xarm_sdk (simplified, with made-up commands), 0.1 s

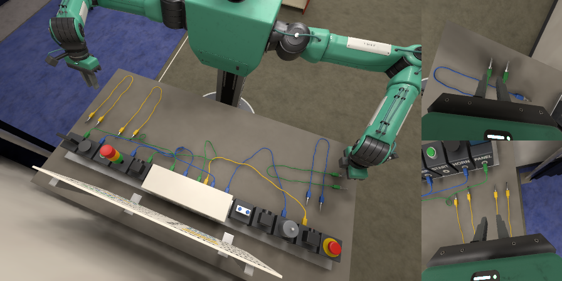R 471 -444 192, 25 1 -97, 0 -100 -1, 21. L 400 624 83, -5 25 -97, 97 22 1, 21. Base. Camera 784 187 819, -38 -13 -91, -37 93 2
right.set_servo_cartesian([471.4, -443.5, 191.7, -179.6, -14.6, -0.1])
right.set_gripper_position(162)
left.set_servo_cartesian([399.8, 623.8, 82.6, 179.4, -15.0, 103.0])
left.set_gripper_position(161)
base.move(0.0, 0.0, 0.0)

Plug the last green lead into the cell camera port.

right.set_servo_cartesian([471.6, -443.6, 191.6, -179.6, -14.6, -0.1])
left.set_servo_cartesian([399.2, 623.6, 80.2, 179.4, -15.0, 102.8])
